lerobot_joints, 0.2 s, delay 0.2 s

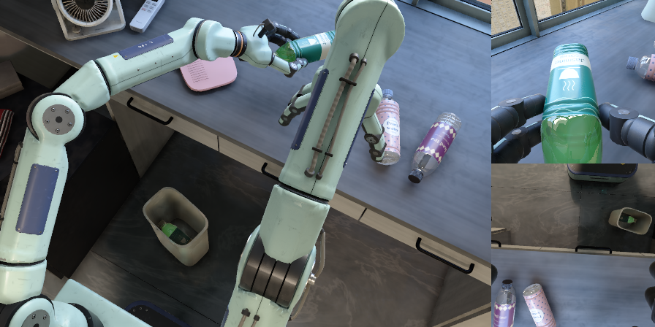R joints -30 42 -31 26 -74 163 -158, 617 -174 1172, 0 0 -100, 0 100 0, 152, tips 0 -92 177, 15 90 178, -15 90 178. L joints 7 54 35 60 -29 30 52, 915 24 972, 66 -56 -51, -65 -76 0, 47, tips 0 35 176, 15 -35 177, -15 -35 177. Torso joints 339. Camera 134 -243 1940, 40 21 -89, 48 -88 1
{"right_j1.pos": -29.5, "right_j2.pos": 41.7, "right_j3.pos": -30.7, "right_j4.pos": 26.4, "right_j5.pos": -73.9, "right_j6.pos": 163.4, "right_j7.pos": -158.5, "right_grip.pos": 100, "right_thumb_x.pos": 0.0, "right_thumb_y.pos": -91.8, "right_thumb_z.pos": 176.7, "right_index_x.pos": 15.2, "right_index_y.pos": 90.1, "right_index_z.pos": 178.2, "right_middle_x.pos": -15.2, "right_middle_y.pos": 90.1, "right_middle_z.pos": 178.2, "left_j1.pos": 7.4, "left_j2.pos": 54.4, "left_j3.pos": 35.2, "left_j4.pos": 59.5, "left_j5.pos": -29.4, "left_j6.pos": 30.3, "left_j7.pos": 51.9, "left_grip.pos": 31, "left_thumb_x.pos": 0.0, "left_thumb_y.pos": 34.8, "left_thumb_z.pos": 175.6, "left_index_x.pos": 15.2, "left_index_y.pos": -35.4, "left_index_z.pos": 177.4, "left_middle_x.pos": -15.2, "left_middle_y.pos": -35.0, "left_middle_z.pos": 177.5, "t1.pos": 338.6}

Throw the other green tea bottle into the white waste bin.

{"right_j1.pos": -29.8, "right_j2.pos": 41.3, "right_j3.pos": -30.4, "right_j4.pos": 27.1, "right_j5.pos": -73.1, "right_j6.pos": 162.1, "right_j7.pos": -157.2, "right_grip.pos": 100, "right_thumb_x.pos": 0.0, "right_thumb_y.pos": -91.7, "right_thumb_z.pos": 176.7, "right_index_x.pos": 15.2, "right_index_y.pos": 90.1, "right_index_z.pos": 178.2, "right_middle_x.pos": -15.2, "right_middle_y.pos": 90.1, "right_middle_z.pos": 178.2, "left_j1.pos": 7.7, "left_j2.pos": 52.0, "left_j3.pos": 34.8, "left_j4.pos": 61.9, "left_j5.pos": -29.3, "left_j6.pos": 30.7, "left_j7.pos": 52.7, "left_grip.pos": 22, "left_thumb_x.pos": 0.0, "left_thumb_y.pos": 9.9, "left_thumb_z.pos": 167.8, "left_index_x.pos": 15.2, "left_index_y.pos": -15.7, "left_index_z.pos": 172.6, "left_middle_x.pos": -15.2, "left_middle_y.pos": -14.9, "left_middle_z.pos": 172.5, "t1.pos": 338.8}
